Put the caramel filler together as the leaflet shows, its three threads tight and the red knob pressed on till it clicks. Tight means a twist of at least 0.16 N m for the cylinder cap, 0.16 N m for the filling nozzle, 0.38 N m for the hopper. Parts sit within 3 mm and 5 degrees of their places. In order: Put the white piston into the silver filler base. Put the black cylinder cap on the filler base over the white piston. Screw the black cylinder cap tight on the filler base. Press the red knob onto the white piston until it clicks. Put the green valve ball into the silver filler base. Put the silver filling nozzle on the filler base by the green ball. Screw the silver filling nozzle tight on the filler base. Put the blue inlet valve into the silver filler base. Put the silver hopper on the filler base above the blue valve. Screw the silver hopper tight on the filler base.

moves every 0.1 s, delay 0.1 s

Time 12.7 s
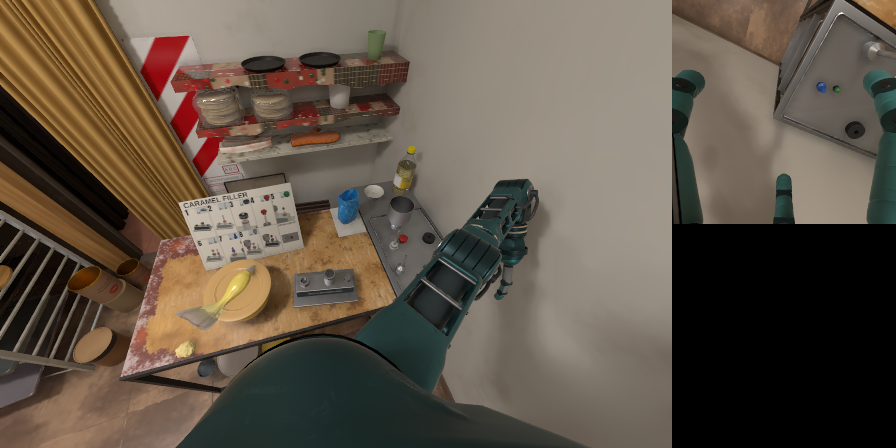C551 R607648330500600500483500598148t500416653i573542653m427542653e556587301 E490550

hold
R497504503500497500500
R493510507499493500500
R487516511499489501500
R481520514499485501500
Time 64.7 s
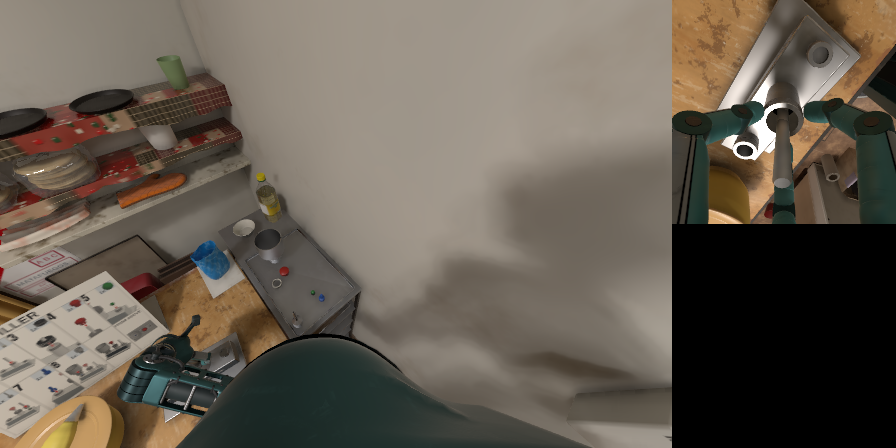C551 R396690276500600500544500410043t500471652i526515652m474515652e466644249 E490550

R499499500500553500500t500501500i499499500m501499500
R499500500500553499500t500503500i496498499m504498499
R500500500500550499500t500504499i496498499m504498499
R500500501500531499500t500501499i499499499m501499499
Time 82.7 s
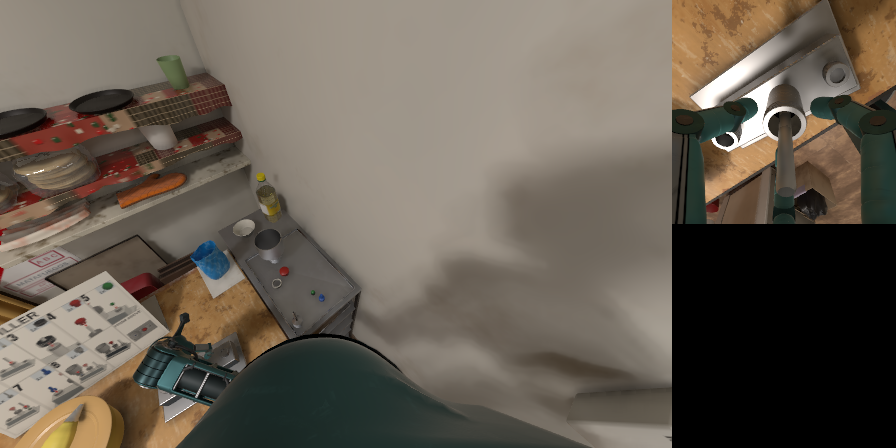C551 R395691277500600501588500453051t500467652i530517653m471517652e473646250 E490550

R500501499499544500500t500504500i495497500m504498500
R500500500500553500500i496498499m504498499
R500500501501554500500t500509498i489494496m511493496
R499500501501554500500t500502499i497498499m503498499
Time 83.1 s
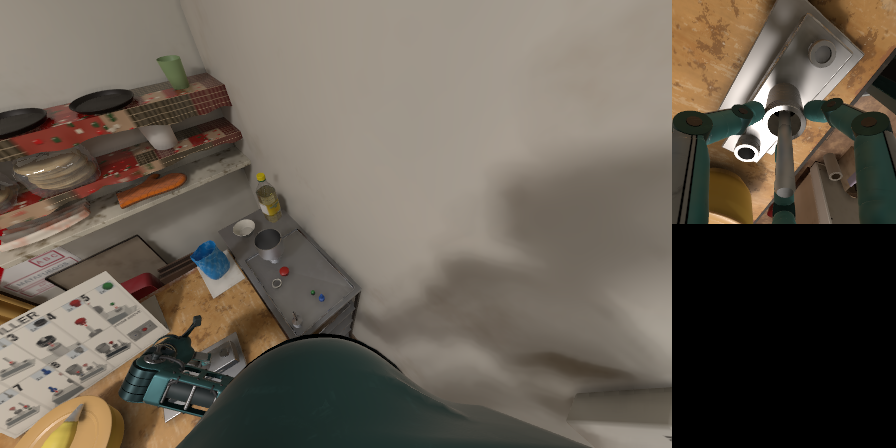C551 R395691277500600499542500409040t500471652i525514652m475514652e466644249 E490550

R499500500500554499500t500506498i491495497m508495497
R499500500500553499500t500510496i486492494m513492494
R499499501500548500500t500507498i490494497m509495497
R499499501500528500500t500501500i498499500m501499500
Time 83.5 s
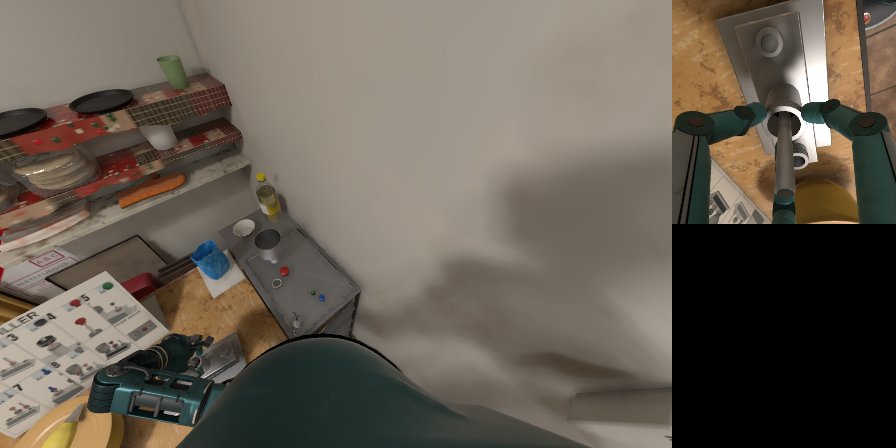C551 R395691277500600500465500406036t500474651i523513652m478513651e453637250 E490550

Rt500498500i501501500m498501500
Rt500498500i501501499m497502500
Rt500497500i501501499m497502500
Rt500497500i502501499m497502500
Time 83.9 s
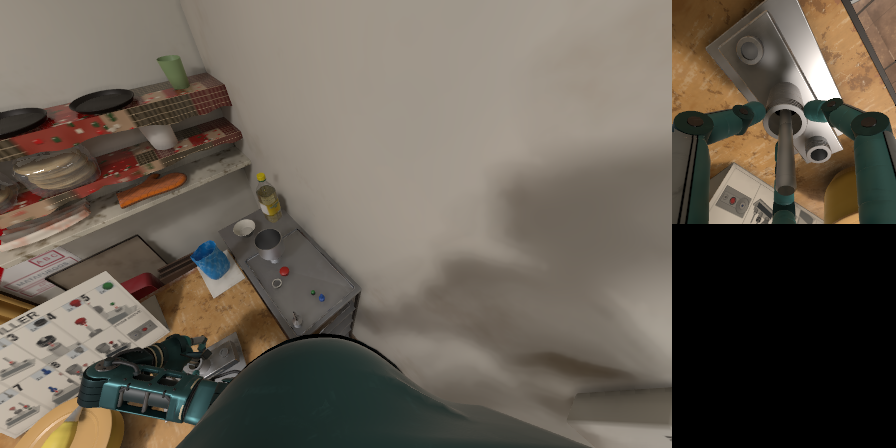C551 R395691277499600500451500413041t500471652i526515652m476514651e451636251 E490550

R500500499t500494500i505503500m494503501
Rt500492500i507504500m492504501
hold
R500500500500489500500
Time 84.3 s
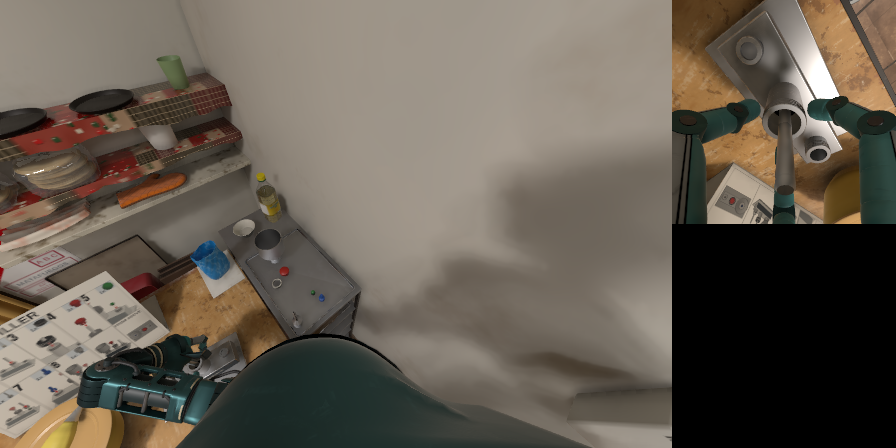C551 R395691277500600500451500413055t500464652i531518652m469518652e452636251 E490550

R500500501500467500500t500498500m498501500
R500500501500452500500
R500500500500448500500
R500500500500447500500
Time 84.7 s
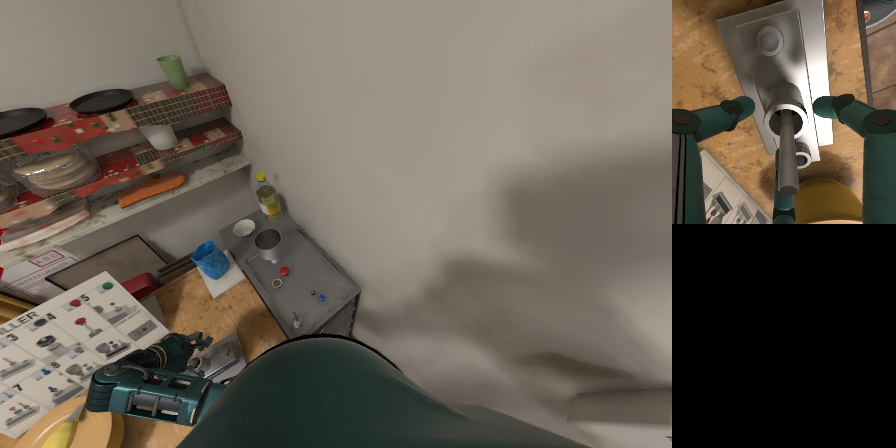C551 R394691277500600500511500401061t500461652i534519652m467519652e461642249 E490550

R501500501500447501500
R501500501500448501500
R501500500500448501500
R500499500500459501500t500505500i496498500m504497500
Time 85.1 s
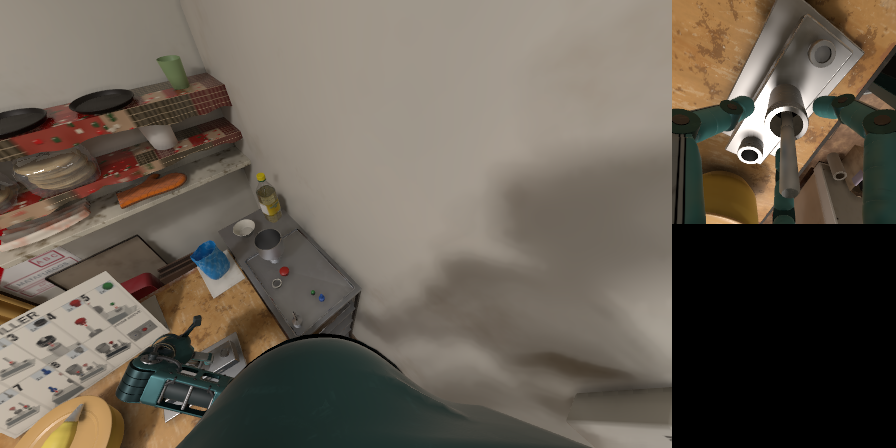C551 R395691277501600500572499431061t500461652i534519652m467519652e471646250 E490550

R500499500500479501500t500510500i491495500m509495500
R500500500500506500500t500502500i497498500m503498500
R501501500500533500500t500507498i489494497m511494497
R500500499500548500500t500503500i498499500m502499500
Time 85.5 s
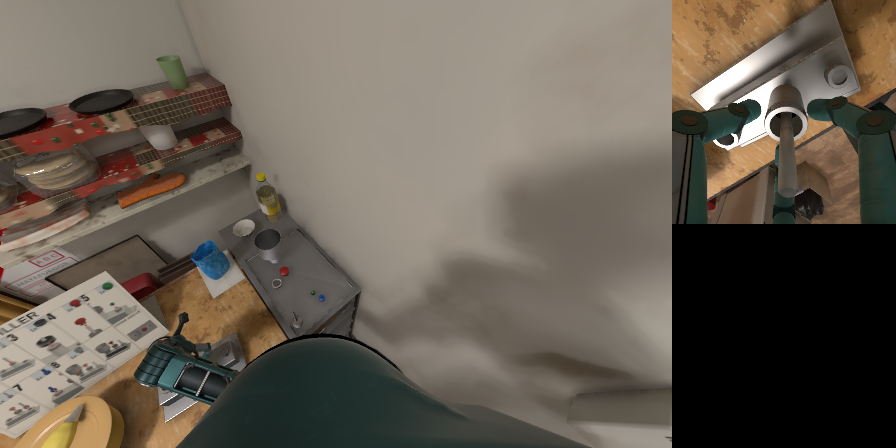C551 R395691277500600500581500442049t500467652i528516652m472516652e471646250 E490550

R499500499500553500500t500503501i498499501m502499501
R499500500500554500500t500502501i503502501m497502501
R499500501500555499500t500504499i493496498m507496498
R499500501500554499500t500513495i482490492m518490492
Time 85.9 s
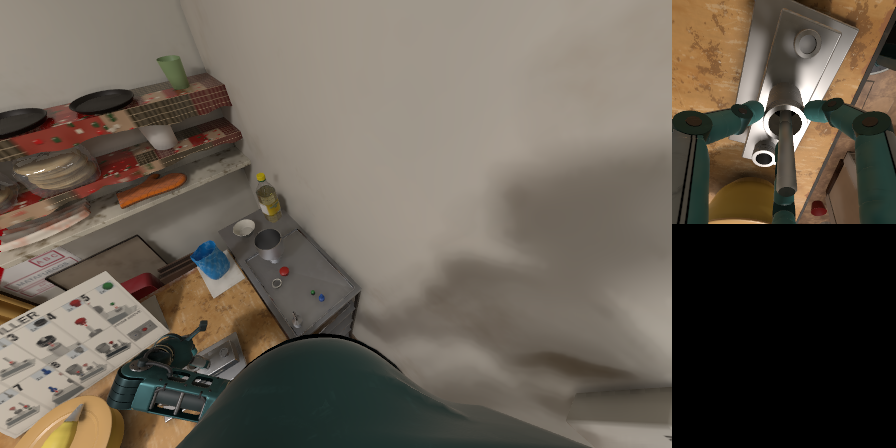C551 R394691277499600499516500401043t500471652i526515652m474515652e461642249 E490550

R499500501500554499500t500516493i477486489m523487489
R500500501501541499500t500512495i481489491m517490492
R500499501501519499500t500502499i492495497m505497498
R502500500500496499500t500491501i505503501m490506502
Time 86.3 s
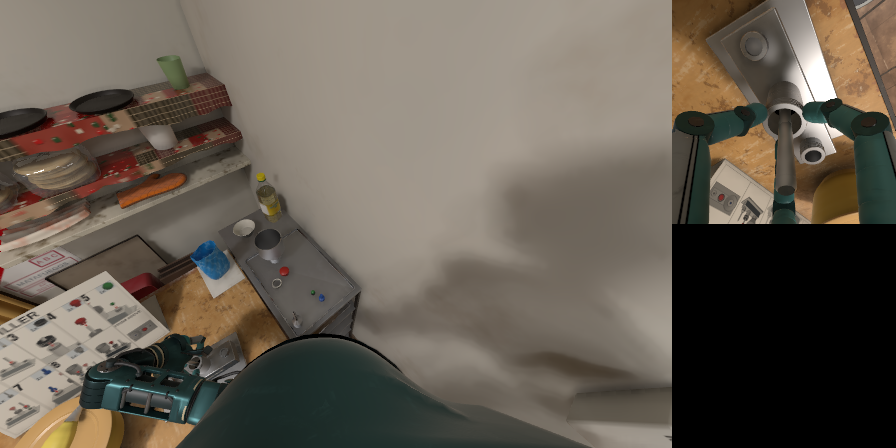C551 R394691277499600501451501413035t500473651i525514652m481511650e452636251 E490550

R502501500499476499500t500488501i509505501m485509502
R502501500499465499500t500487501i510506501m484509502
R500500500500462500500t500494501i507504500m491505501
R500500500500462500500i503501500m497502500
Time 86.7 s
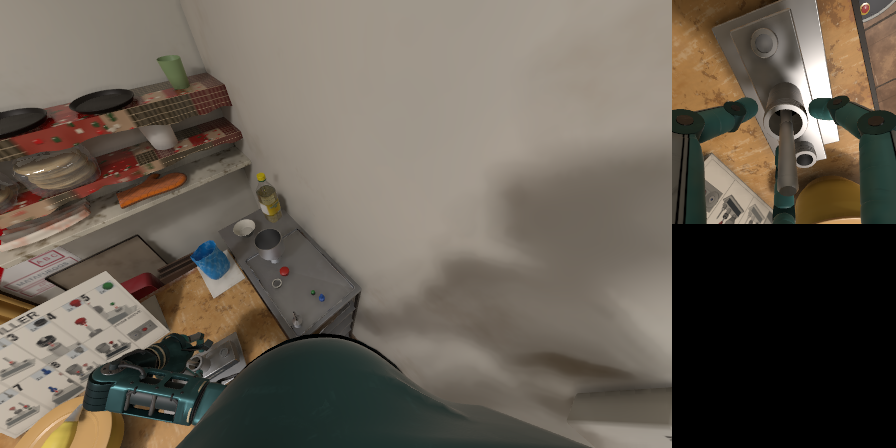C551 R394691277500600500487500401061t500461652i533519653m467519652e458640249 E490550

R500501500500462500500
R500501500500470501500t500505500i494497500m505497500
R500500500500484501500t500511500i490494500m510494500
R500500500500504501500t500504499i496498499m504498499
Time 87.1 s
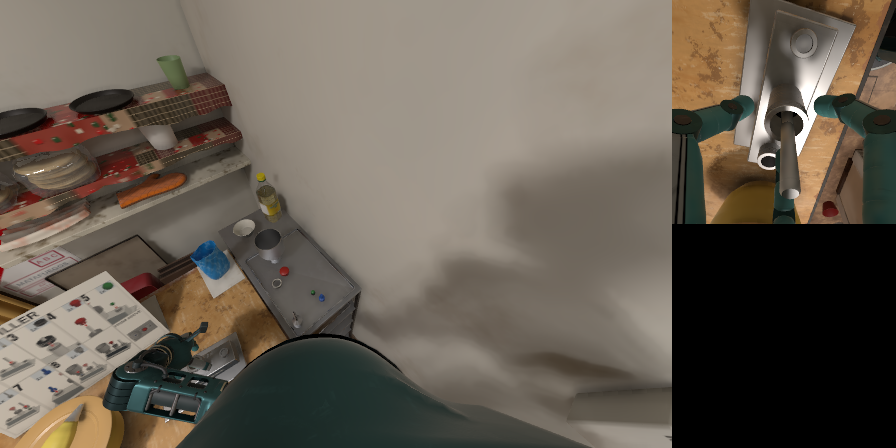C551 R394691277500600500535500406058t500463653i532518653m468519652e465644249 E490550

R500501499500524500500t500510497i489493496m512493496
R500500499500536500500t500504500i497498500m502499500
R499499500500540500500t500504499i496498499m504498499
R499499501500540500500t500508498i489493496m509495497
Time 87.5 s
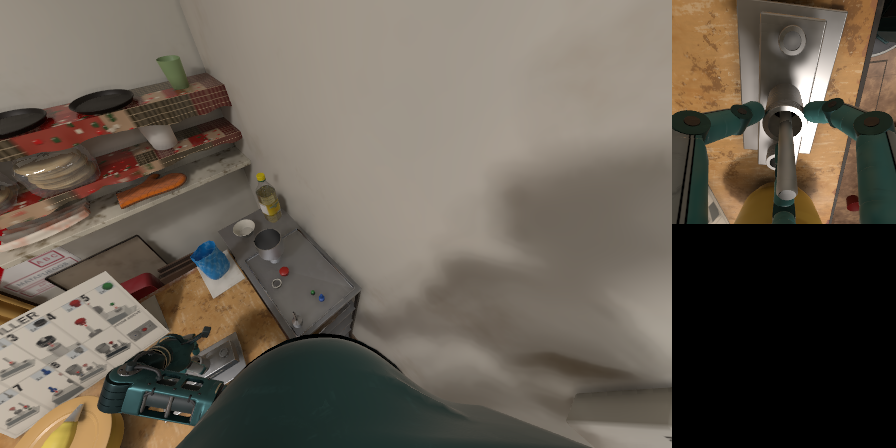C551 R394692277499600500498500400041t500472652i525515652m476514651e458640249 E490550

R500499500500539499500t500515493i480488490m518489491
R499499501500530499500i480488490m517490492
R499499501500515500500i481489491m516491493
R500499501500505500500m514492494
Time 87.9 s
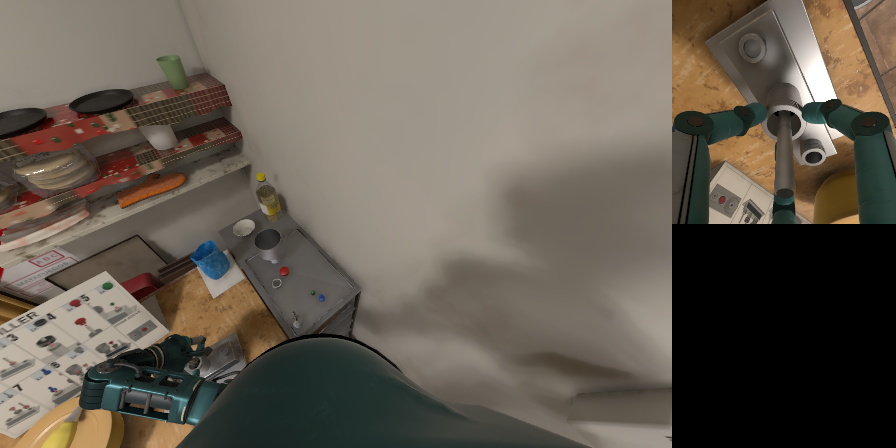C551 R394692277500600500452500412035t500473651i524514651m480512650e451636251 E490550

R501499500
Rm512493494
R501499501t500507497i490494496m506496497
R502499501500500500500t500499500i499500500m501500500
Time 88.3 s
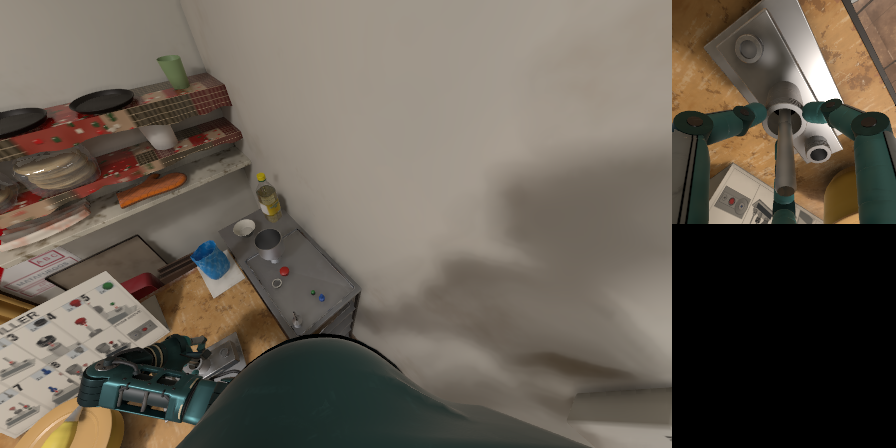C551 R394691277500600500451500413035t500473651i524514651m480512650e451636251 E490550

R502500501500488500500i501500500m499500500
R501500501500467500500t500498500i501500500m499501500
R501500501500452500500t500498500i501500500m499501500
R501500501501448500500t500497500i501501499m498501499
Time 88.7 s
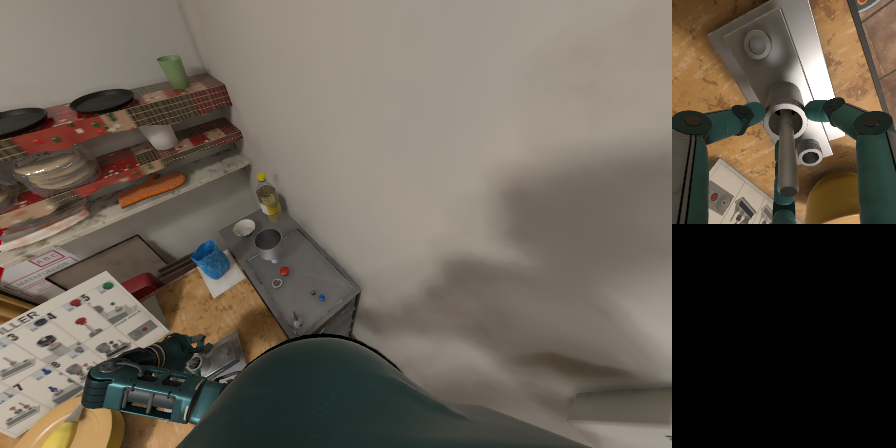C551 R395691277500600499481499402040t500471651i527515652m478513650e458640250 E490550

R501500501501447500500t500492501i507504500m490506501
R501500500500447500500t500492501i507504500m488507501
R500500499500448501500m490506502
R500501500500448501500t500497501i502501501m496503502
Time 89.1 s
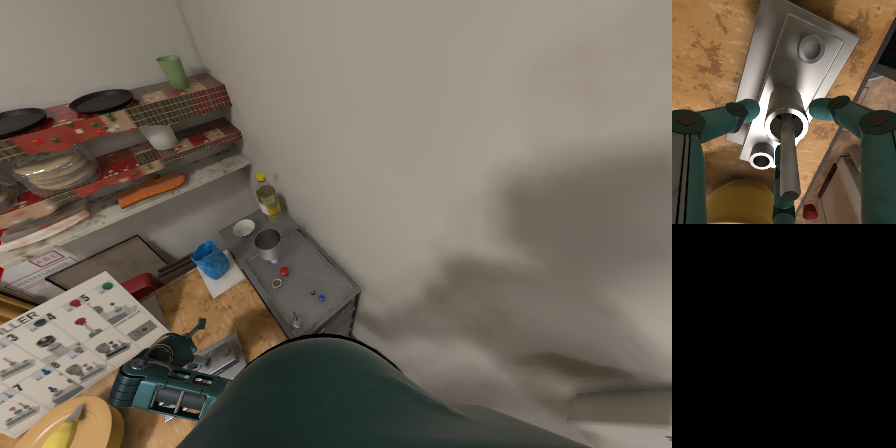C551 R395691277501600500557499418057t500463652i533519652m468518651e469645250 E490550

R500500501500459501500t500505501i495497501m505497501
R500500501500479501500t500510500i491495500m510494500
R500500499499506501500t500503499i497498499m503498499
R501500499499533500500t500509498i489494497m510494497
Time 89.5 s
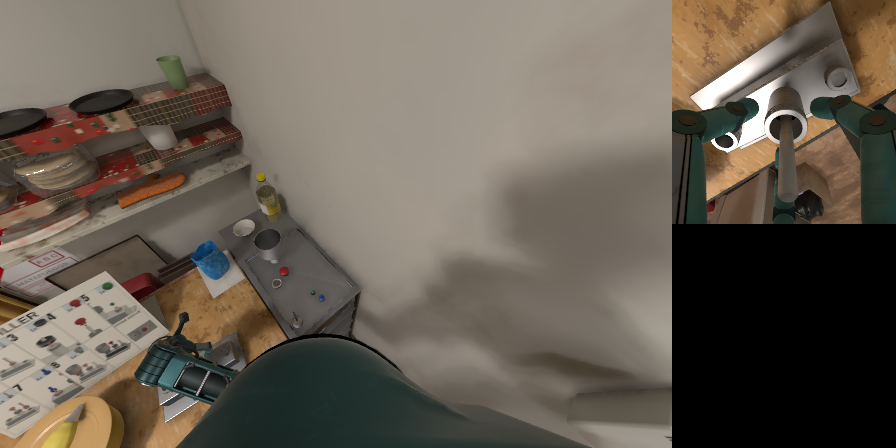C551 R395692277500600500585500448046t500469652i528516652m472516652e472646250 E490550

R500500499500549500500t500503500i497498500m503498500
R499500500501553500500t500504499i495497499m505497499
R499500501500554500500t500508497i489493496m512493496
R499499500500554500500t500514494i481489491m519489491
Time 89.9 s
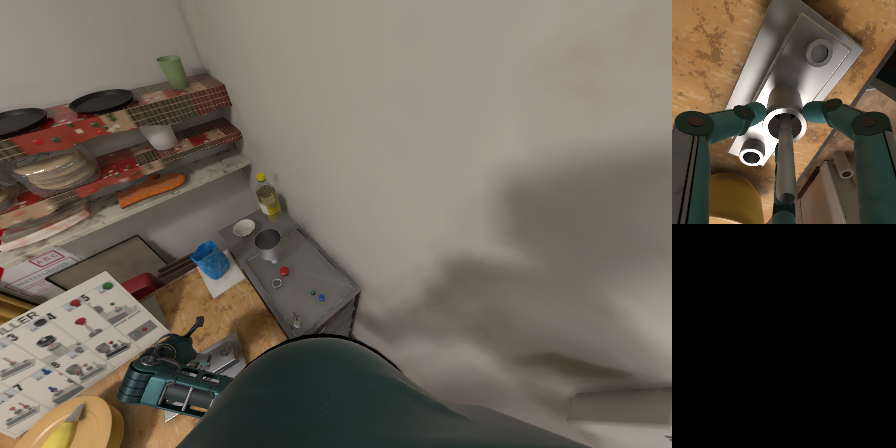C551 R395692277499600499525500403037t500474651i524514651m476514651e464643249 E490550

R499499500500554499500t500512496i483490492m517490492
R499499500500554499500t500510496i484491492m515491493
R499499501501542499500t500509496i485491493m513493494
R499499501501521499500t500508497i487492494m510494495
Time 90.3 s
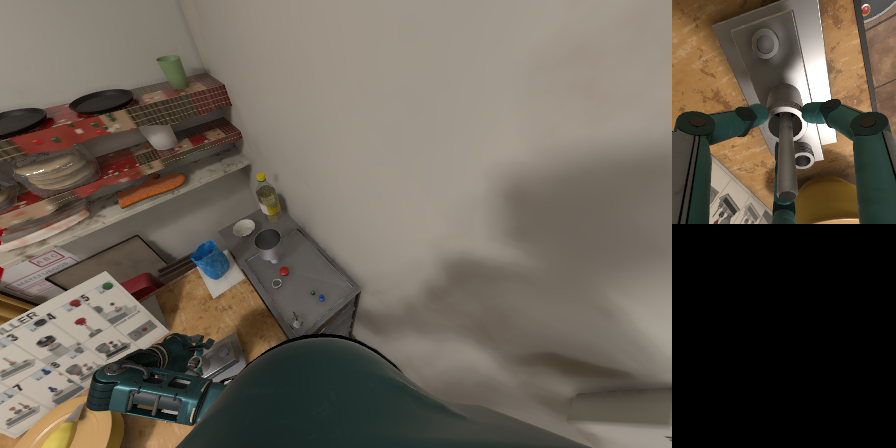C551 R395692277499600501454500411036t500475651i525514651m478513651e452637251 E490550

Rt500507497i487492494m509495496
Rt500508497i485491493m509495496
Rt500509497i483490493m510495496
Rt500505498i491495497m505497498
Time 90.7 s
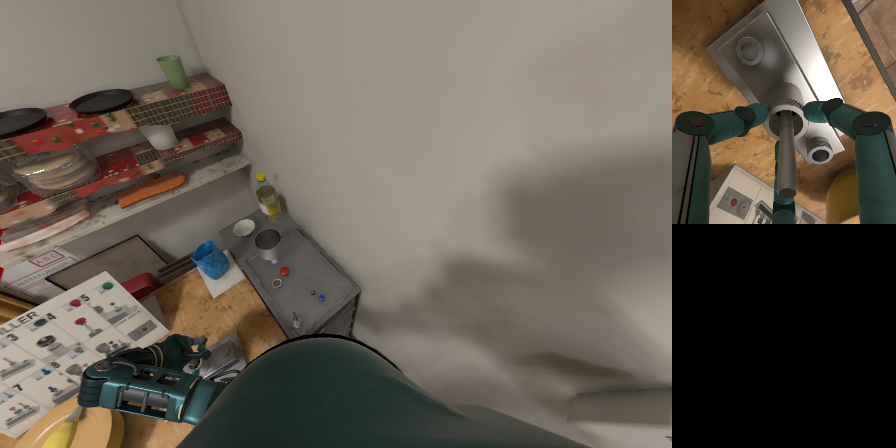C551 R394692277500600501450501414036t500474651i525515652m479512650e451636251 E490550

R501499501499500500500t500500499i500500501m501500500
R501499501499487500500t500499500i501500500m499500500
R501500500500466500500t500498500i501501500m499501500
R502500500500452500500t500497501i501500499m498501500
R502500501500448500500t500497500i502501499m498501500
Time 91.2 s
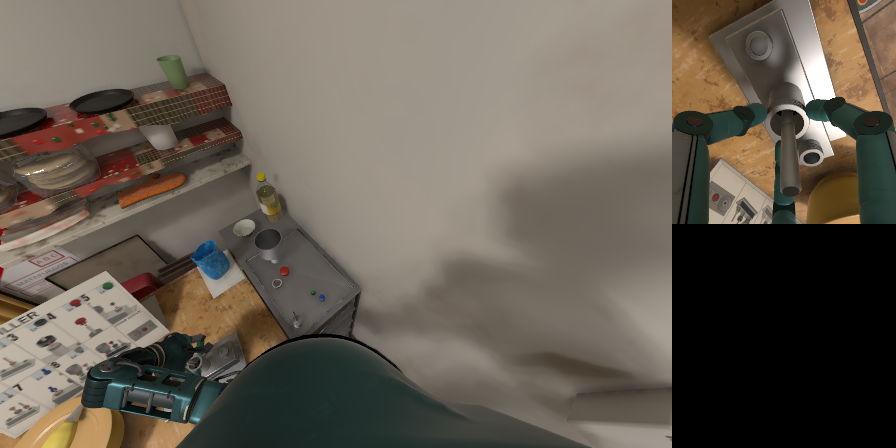C551 R395691277500600500491500400041t500472651i527516652m477514651e458640250 E490550

R501500501500448501500t500491501i506504500m491505501
R501501500500447501500t500491501m489506501
R501501500500447501500
R500500501500447501500t500496501m496502501
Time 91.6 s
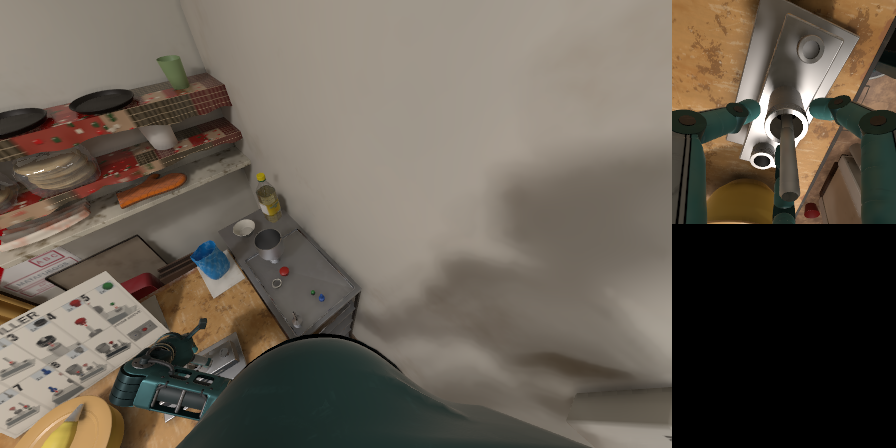C551 R395692277501600500557499418057t500464652i532519652m468519652e470645250 E490550

R500499501500459501500t500504501i495497501m506497501
R500500501500480501500t500507500i491495500m510494500
R500500500500506500500t500506500i496498500m509495500
R500501499500532500500t500506500i495497500
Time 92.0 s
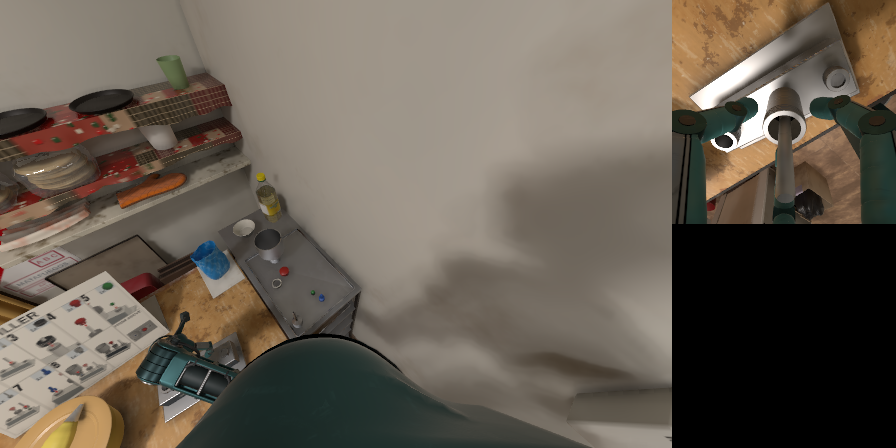C551 R395691278500600500588500452048t500467653i528516653m472516653e472646250 E490550

R500500500500548500500t500503499i497498499m503498499
R500500500500554500500t500508497i490494496m510494496
R499500501500554500500t500512495i483490492m517490492
R499500501500554500500t500512495i484491492m518490491
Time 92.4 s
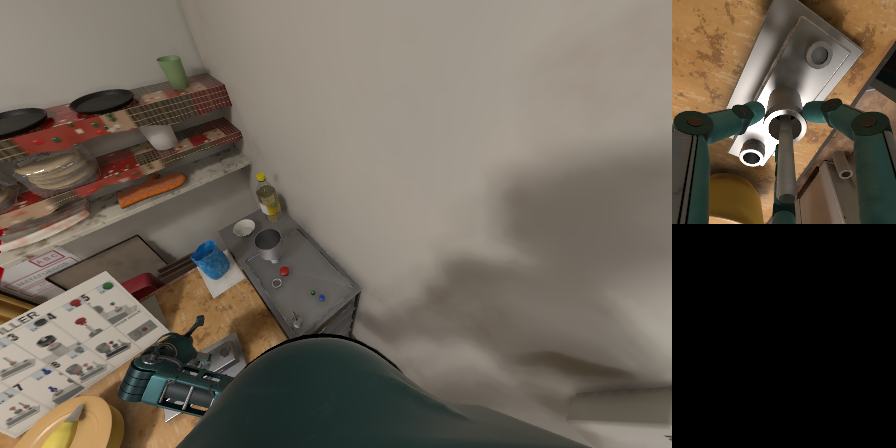C551 R395692277500600499535500406038t500474651i523513651m475514652e464643250 E490550

R499499501500554500500t500507497i487492494m515491493
R498499501500554499500
R498498502500542499500t500505498i486492494
R498499502500521499500t500507498i484491493
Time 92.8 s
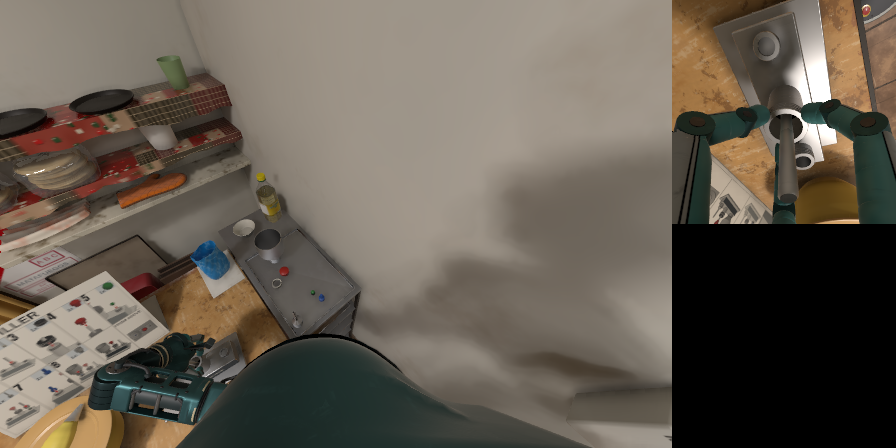C551 R395692278500600500459500409036t500476650i524514651m476514651e452637251 E490550

R498499501500506500500t500507497i481489491m516491493
Ri482490492m516492493
Rt500505498i483491492m515492493
R498500500t500502499i491495497m508496497
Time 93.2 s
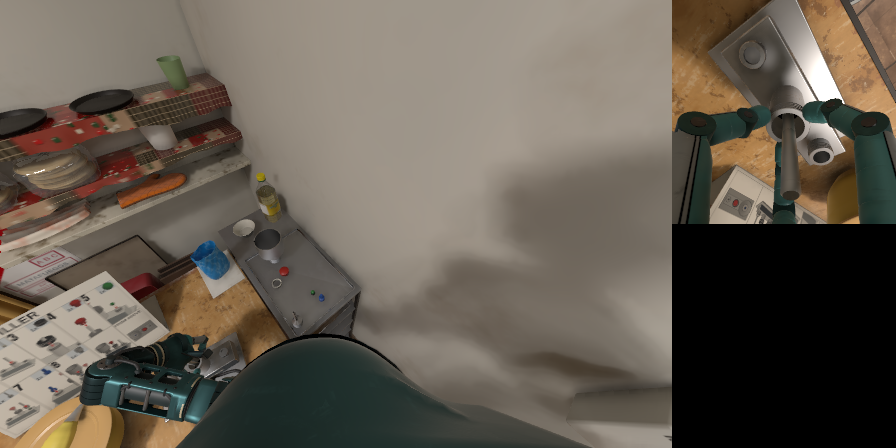C551 R395691278500600501450501414036t500477649i525514651m476514651e451636251 E490550

R499499500499499500500t500500501i499500500m501500500
R499499500499487500500t500499500i501500500m499500500
R500500500499466500500t500498500i501501500m499501500
R501501499500452500500t500498500i501501500m498501500
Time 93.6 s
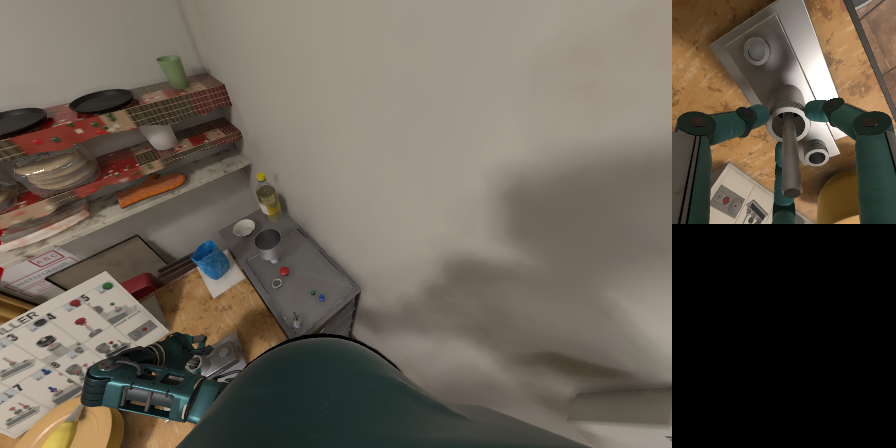C551 R395691278500600500472500404039t500476650i527515652m475514651e456639250 E490550

R502501499500448501500t500497500i502501500m498501500
R501500500500447501500t500490501i507504500m492504500
R501500500500447500500t500489501m491505500
R500500500500447500500t500490502m493504501
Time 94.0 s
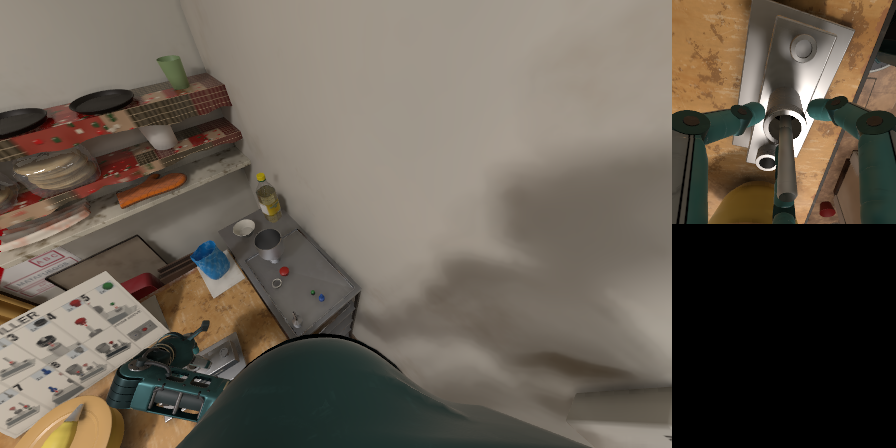C551 R395691277501600500557500418057t500465651i532519652m467519652e467644249 E490550

R500500500500447501500m497501500
R500500500500459501500t500505501i495497500m505497500
R500500500500480501500m507496500
R500500500499506501500t500505499i494496499m506496499
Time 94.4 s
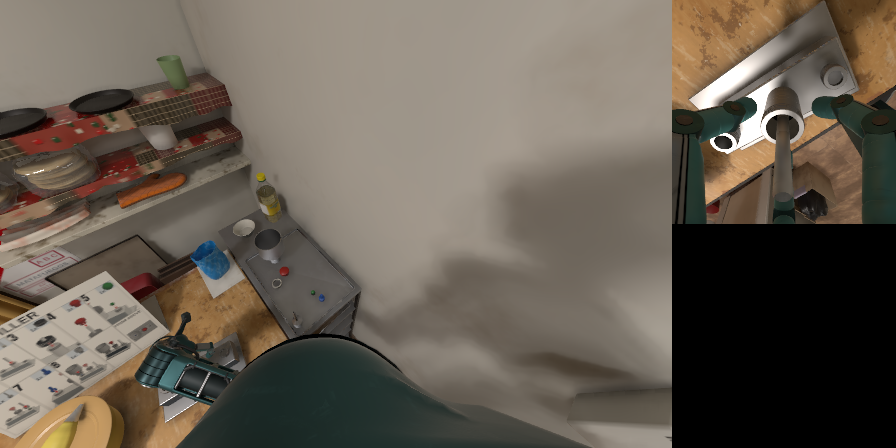C551 R395691277500600501588500453052t500467652i530517652m469518652e473646250 E490550

R501501500499533500500t500501500i499500500m500500501
R500501500500549500500t500504500i497498500m503498500
R499500500500553500500m503498501
R499499500500554500500i497498500
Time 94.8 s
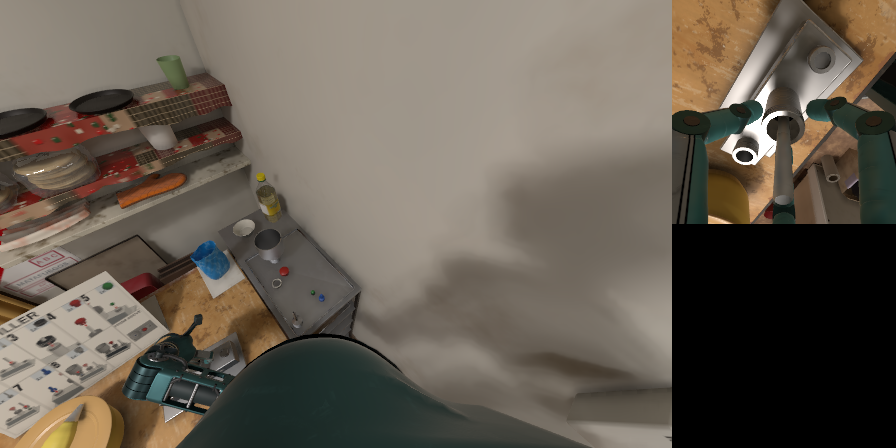C551 R396692277499600499544500410044t500471652i527515652m472516652e468644249 E490550

R499499500500554499500t500503499i495497499m505497498
R499499501500554499500t500509496i488493495m513492494
R500500501500553499500t500514494i482490491m520489490
R500499501501541499500t500510496i485491493m516491493
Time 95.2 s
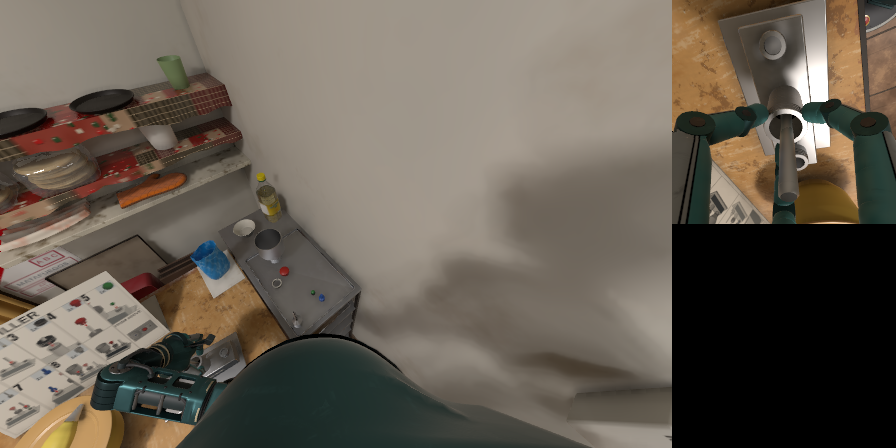C551 R395692278499600500466499406036t500476650i523513651m476514651e455638251 E490550

R500499501501520499500t500506498i489493495m512493495
Ri487493495m513493495
Ri488493495
Rt500504499m513493495
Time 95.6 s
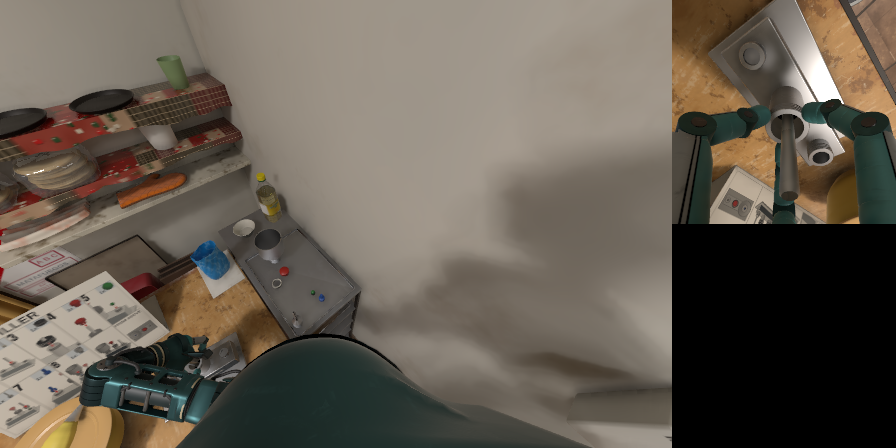C551 R395691278500600501450501414036t500477650i524514651m475514651e451637251 E490550

Rt500502499i494497498m507496498
R500500500t500501500i499500500m501500500
R500500500499488501500t500499500i501500500m499500500
R500501499499466500500t500498500i501501500m499501500
R501501499500452500500t500498500i501501500m498501500
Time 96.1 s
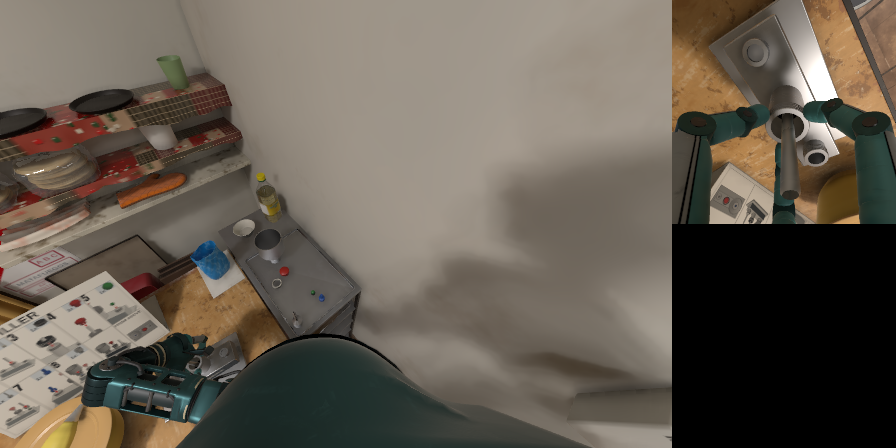C551 R395691277500600500472500404040t500475651i525515652m474515652e456639250 E490550

R501500500500448500500t500498500i502501500m498501500
R501499500500447501500t500489501i507504500m493504500
R501499500500447501500t500487501i507504500m492505500
R501500500500447501500t500490501m495503500
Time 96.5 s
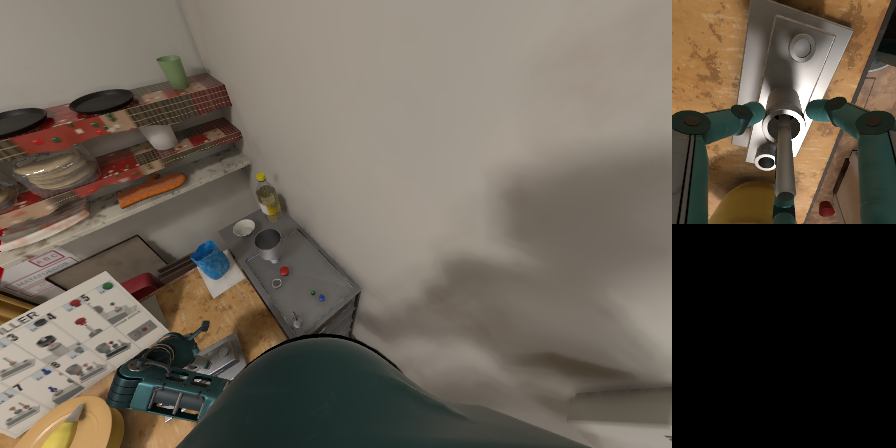C551 R396691277501600500549499413054t500465651i531518652m468518652e468645249 E490550

R500501500500448501500i503502501
R500501500500460501500t500506501i495497501m506497501
R500500501500479501500t500507501m507496501
R501500500500505500500t500504499i493496498m506496498
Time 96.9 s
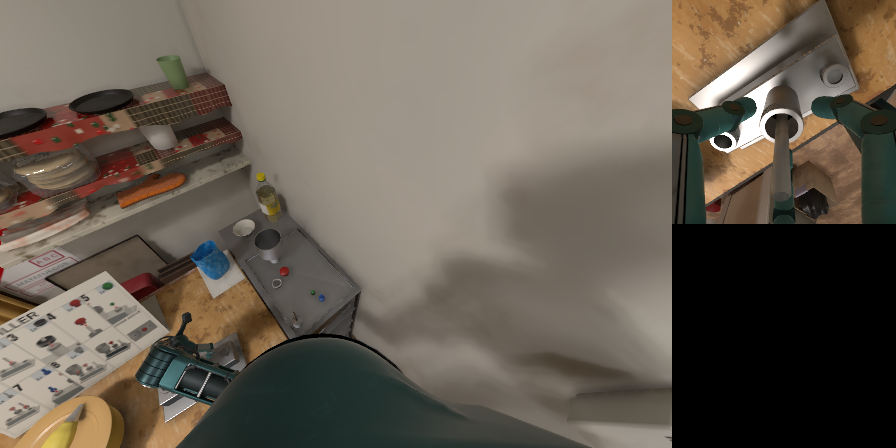C551 R396691277500600500588500453052t500466653i529517653m470517653e473646250 E490550

R501500499500533500500t500501500i498499500m501499500
R500500499500549500500t500504500i497498500m503498500
R499500500500553500500t500507499i492496498m508495498
R499500501500554500500t500501500i499499500m501499500
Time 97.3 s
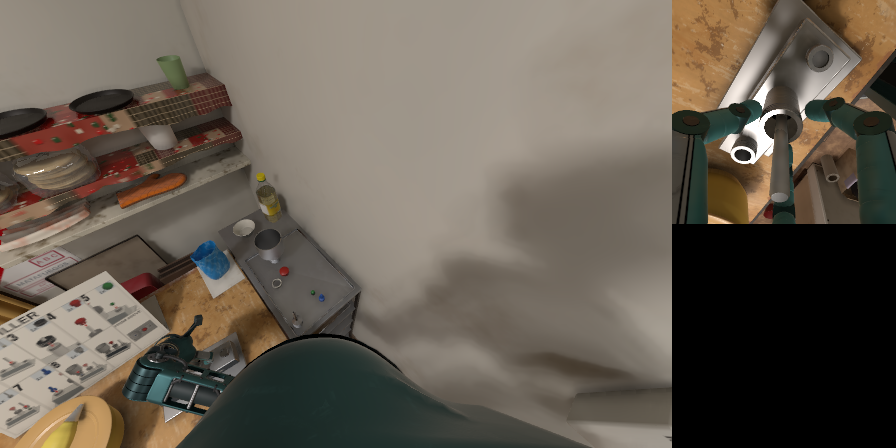C551 R396691277499600499535500406039t500472652i523513651m474515652e468645249 E490550

R499500501500554500500t500502499i498499499m503498499
R499500501500554499500t500507498i492496497m510494496
R500499501500553499500t500514495i484491493m519489492
R500498501501541499500t500515494i480489490m522487489
